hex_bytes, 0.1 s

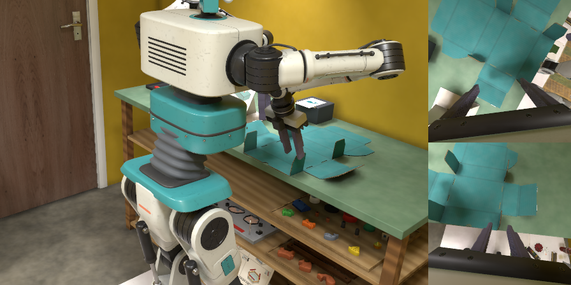R 278 633 1402, 31 91 26, 64 0 -77, 42. L 209 599 1680, 11 99 -4, -24 -1 -97, 118. Base. Camera 722, 2 40 92, 100 -4 0

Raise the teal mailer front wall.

8017FA802800800800ABC84381180C80981B95E14A800800800
